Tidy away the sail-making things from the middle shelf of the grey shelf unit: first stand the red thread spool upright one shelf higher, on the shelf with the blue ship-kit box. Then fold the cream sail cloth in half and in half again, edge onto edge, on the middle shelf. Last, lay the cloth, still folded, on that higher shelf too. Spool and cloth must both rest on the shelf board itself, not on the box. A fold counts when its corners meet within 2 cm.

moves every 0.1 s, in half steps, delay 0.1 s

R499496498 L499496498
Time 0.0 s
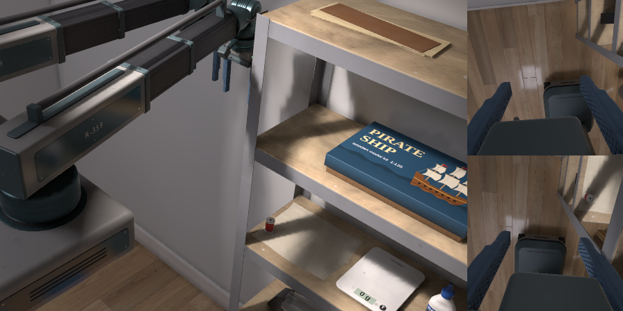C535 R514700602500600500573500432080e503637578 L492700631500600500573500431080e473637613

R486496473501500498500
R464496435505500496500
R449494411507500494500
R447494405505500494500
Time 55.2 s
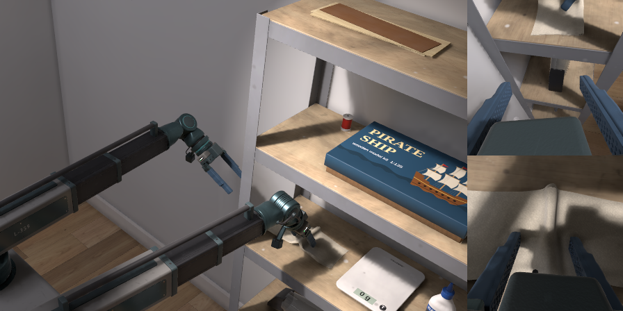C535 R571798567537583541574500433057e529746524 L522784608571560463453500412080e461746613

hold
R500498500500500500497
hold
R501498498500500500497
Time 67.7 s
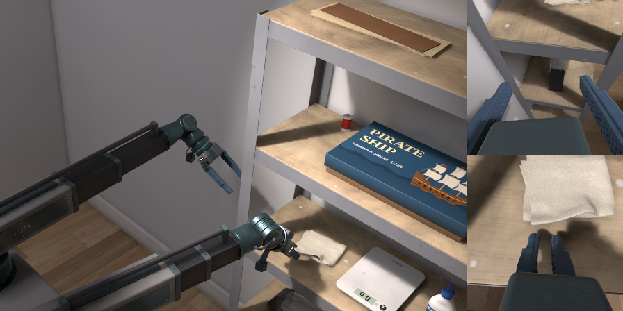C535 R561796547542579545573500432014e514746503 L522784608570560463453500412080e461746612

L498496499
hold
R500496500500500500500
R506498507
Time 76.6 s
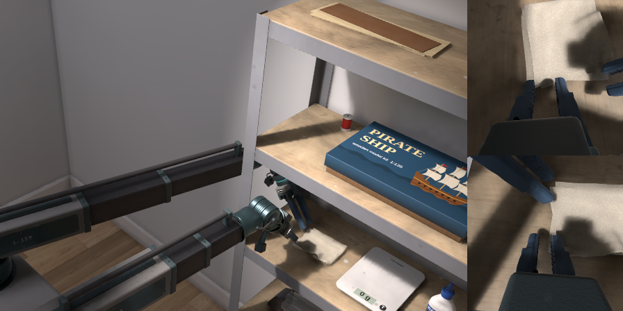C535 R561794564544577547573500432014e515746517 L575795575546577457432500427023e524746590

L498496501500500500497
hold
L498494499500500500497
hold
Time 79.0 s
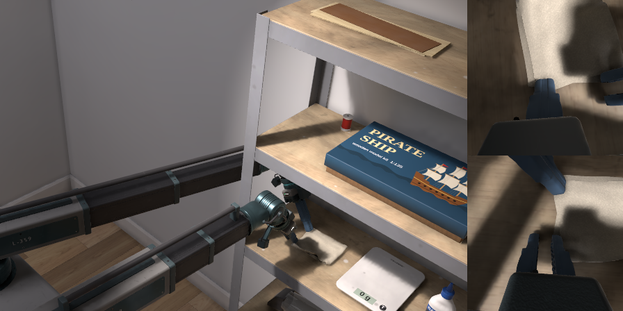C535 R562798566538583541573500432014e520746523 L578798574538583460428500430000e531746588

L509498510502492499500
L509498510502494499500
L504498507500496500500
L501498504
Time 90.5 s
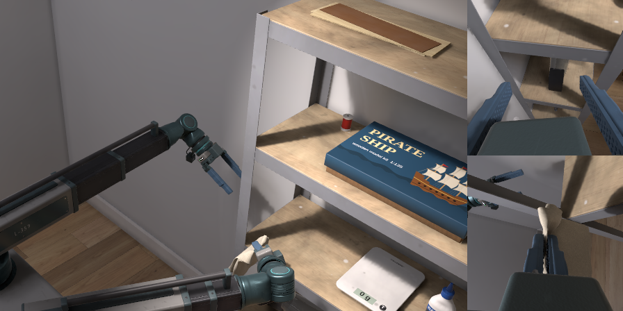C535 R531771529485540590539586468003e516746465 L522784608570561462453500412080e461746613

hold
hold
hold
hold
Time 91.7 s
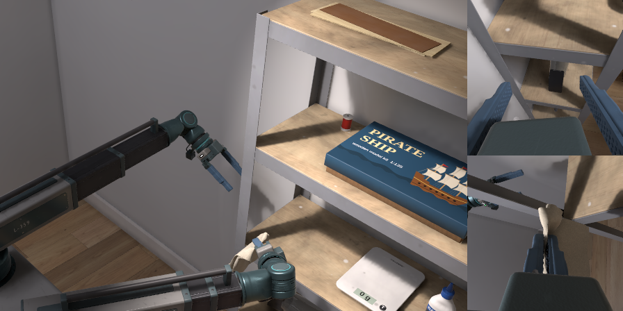C535 R531767529485540590539586468003e516742464 L522780608570561462453500412080e461742613

R498450501e502458501 L498450499e498458499
R498446501e504456499 L498444499e496456501
R498438499e503456497 L499438498e494456502
R499440498e503456497 L499442498e496456501
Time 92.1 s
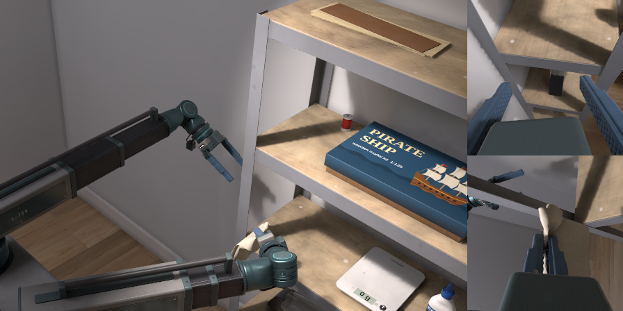C535 R531758529485540591539587469003e516733465 L522771608571560462453500412080e461733613

R499444498e504456499 L498446501e498456501
R498448501e502456501 L498448501e500456500
R498446499e502456501 L498446499e498456501
R498446499e502456499 L499446498e499456498
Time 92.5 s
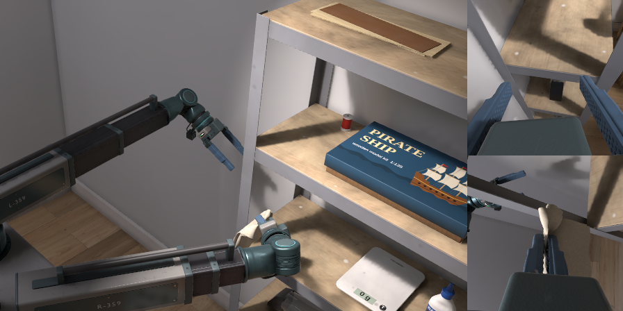C535 R531747529484538591539587470003e517723464 L522760608571559462453500412080e461723613

R498448499e502456501 L499446498e500456500
R498448501e502456501 L498446499e500456500
R498446501e502456501 L498446499e498456501
R498446499e502456499 L498446499e500456500
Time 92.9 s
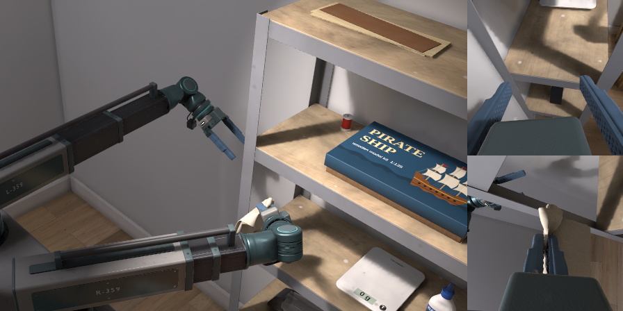C535 R531737529484538591539587470003e516713464 L522750608571559462453500412080e460713613

R499446498e502456499 L500446500e500456500
R499446498e504456499 L500446500e500456500
R498446499e502456499 L498444499e498456501
R498446499e502456499 L498444499e498456499
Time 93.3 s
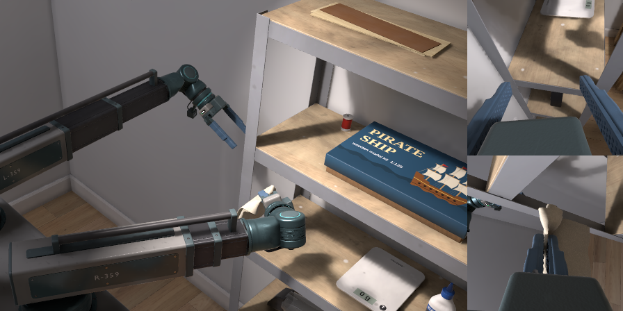C535 R531727529484538591539587470003e517703464 L522740608571559462453500412080e461703613

R498448499e502456501 L498448499e499456498
R498448499e502456501 L498448499e500456500
R498446499e502456501 L498446499e498456501
R498446501e502456501 L498444499e498456501
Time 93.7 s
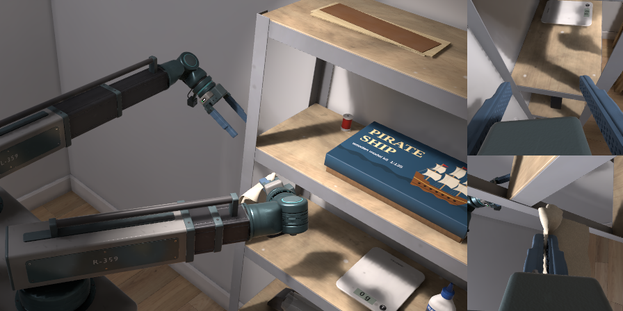C535 R531717529484538591539587470003e516693464 L522730608571559462453500412080e461693613

R498448501e502456501 L499446498e500456500
R498446499e502456499 L499446498e500456500
R499446498e502456499 L498446499e500456500
R499446498e504456499 L498446499e498456501
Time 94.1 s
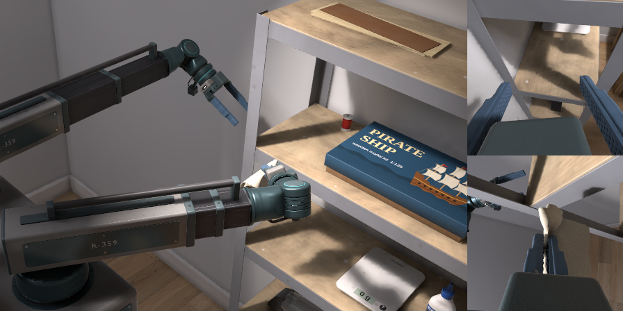C535 R531707529484538591539587470003e516683464 L522720608571559462453500412080e461683613

R498448499e502456501 L498448501e500456500
R498446499e502456499 L498446501e500456500
R498448499e502456501 L498446499e500456500
R498448499e502456501 L498448499e499456498
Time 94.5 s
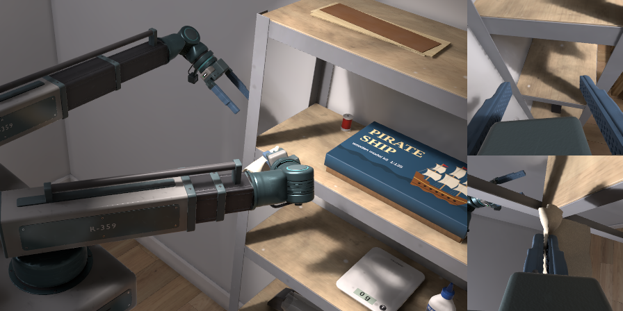C535 R531697529484538591539587470003e516673464 L522710608571559462453500412080e461673613

R498450499e502456501 L499450498e501456498
R498456499e502456501 L499454498e501456498
R498462499e503460503 L498462499e503460497
R498470499e502472501 L498472499e501472498
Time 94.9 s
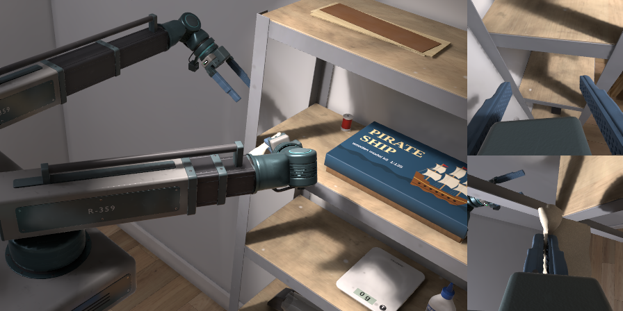C535 R531688529485539591539587469003e516663464 L522701608571560462453500412080e461663613

R498480499e502484501 L498480499e500484500
L498488499
R498494499
hold
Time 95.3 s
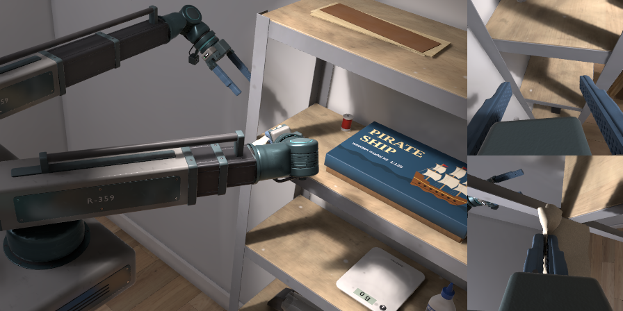C535 R531684529485540590539586468003e516658465 L522697608570561462453500412080e461658613

hold
R527496536
R556496571
R567498587
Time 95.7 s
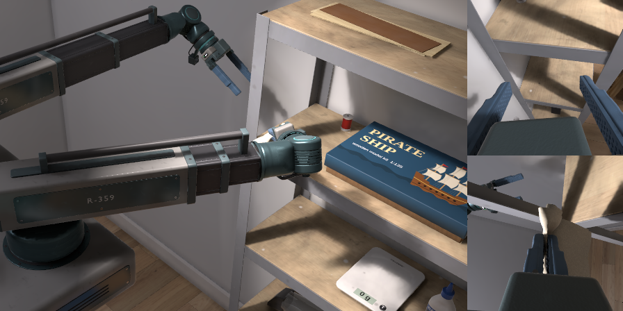C535 R535684534485540590539587469003e519658467 L522696608570560462453500412080e461658613

R567498585
R558496585
R552498591499500498500
R535500598499500496500
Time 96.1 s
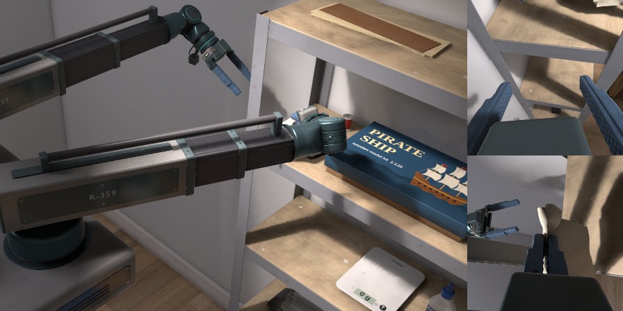C535 R549684553484540590539586468003e534658484 L522697608570560462453500412080e461658612

R517502601496500495500
R501504604496502495500
R496508599496502493500
R499522569490500486500
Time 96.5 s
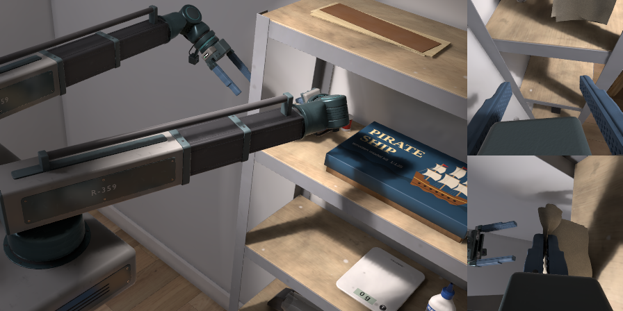C535 R553686576486543589542584466003e540658504 L522697608570561462453500412080e461658612

R509536531483500478500
R527540492481498477500
R540540467479496479500
R548542457478494481500
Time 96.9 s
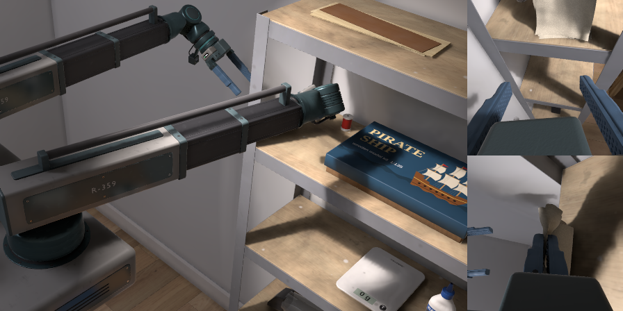C535 R557694581492556583554572457003e540658514 L522697608570561462453500412080e461658612

R548542457477494484500
R544540460475492486500
R538534466478492488500
R521520479485496492500
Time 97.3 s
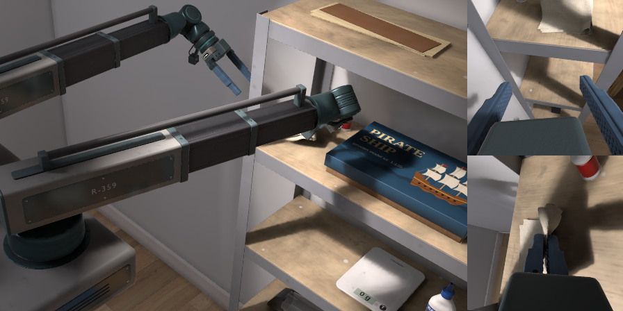C535 R567703572495570571564557448003e548658513 L522697608570561462453500412080e461658612

R506506492
hold
hold
hold
hold
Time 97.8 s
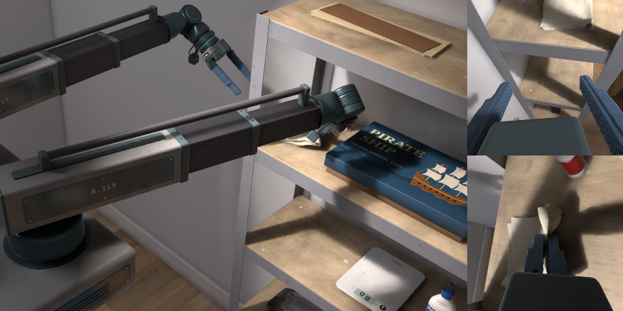C535 R569705571496574568566553446003e550658514 L522697608570561462453500412080e461658612

hold
R498496499500500500527
hold
hold
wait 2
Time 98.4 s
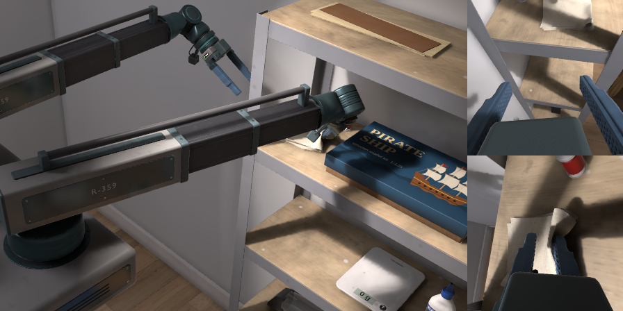C535 R569705571496574568566553446028e550658514 L522697608570561462453500412080e461658612

hold
R500490494506498492500
R504478484513496480500
R505470476518496468500
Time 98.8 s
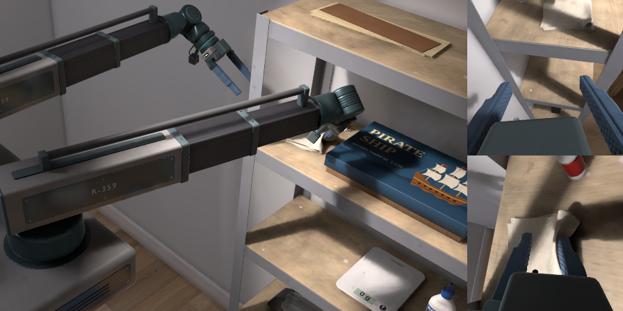C535 R570704570498572569569551448030e550658513 L522697608570561462453500412080e461658612

R502468472516496464500
R492472473512496463500
R479478471505498461500
R472482469501500460500
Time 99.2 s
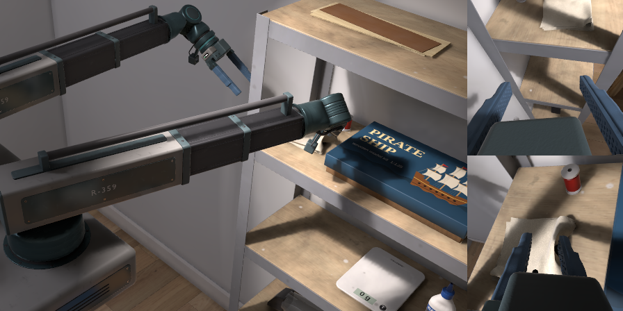C535 R569698564514563576582536455030e540658504 L522697608570561462453500412080e461658612

R467484466497502461500
R460484462495502462508
R445486454494502464500
R430490446493502475529
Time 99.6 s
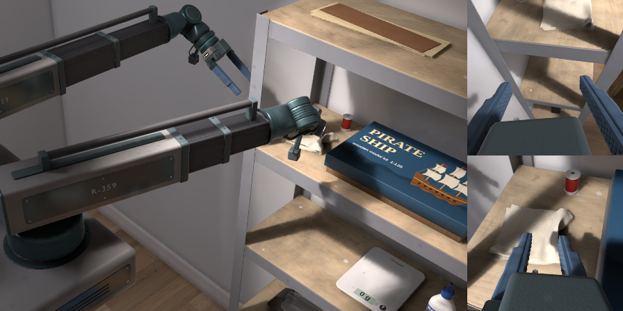C535 R562696557533559574588509454030e522658497 L522697608570561462453500412080e461658612

R415496439496500487500
R410500437497500497540
R409502437498500501538
R428500452
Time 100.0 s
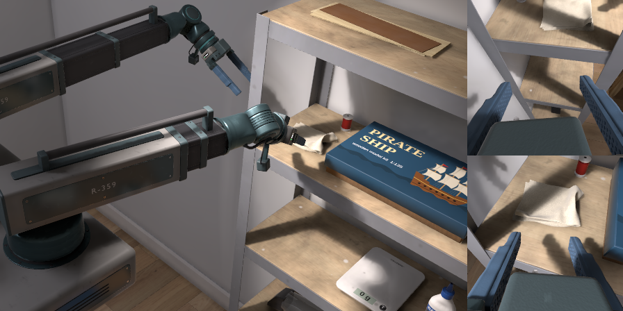C535 R544695544538559571588500453063e501658486 L522696608570561462453500412080e461658612

R464500477
hold
hold
R499498498
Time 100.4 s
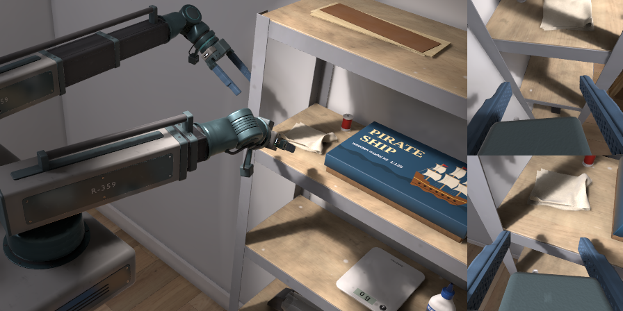C535 R537696540538559571588500453080e492658480 L522697608570561462453500412080e461658613

hold
hold
hold
hold
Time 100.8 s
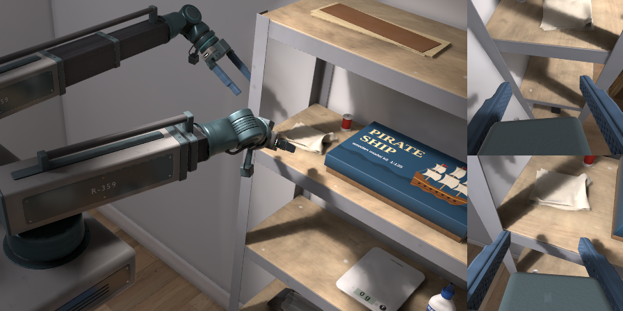C535 R537696539538559571588500453080e492658480 L522696608570561462453500412080e461658612

hold
hold
hold
hold
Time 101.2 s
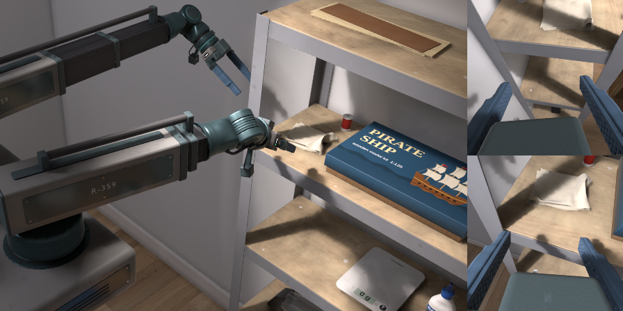C535 R537696539538559571588500453080e492658480 L522696608570561462453500412080e461658612

hold
hold
hold
hold
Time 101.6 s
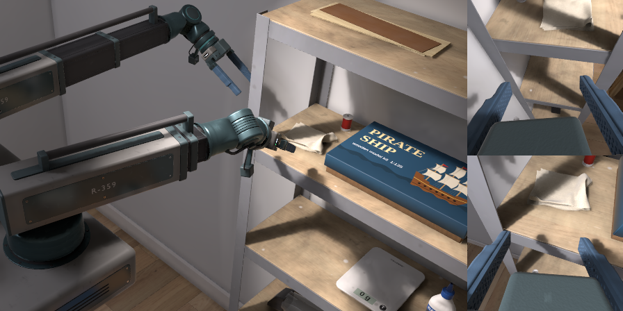C535 R537696539538559571588500453080e492658480 L522696608570561462453500412080e461658612

done
